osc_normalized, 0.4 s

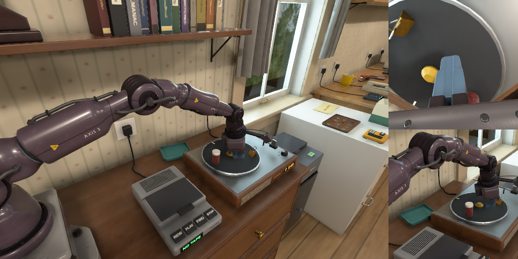R 612 -35 114, 26 -2 -97, -75 -63 -19, 0. Camera 125 -408 552, 53 69 -49, 79 -61 0

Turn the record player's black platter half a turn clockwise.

[0.047, -0.026, -0.181, 0.006, -0.006, 0.017, 1.00]
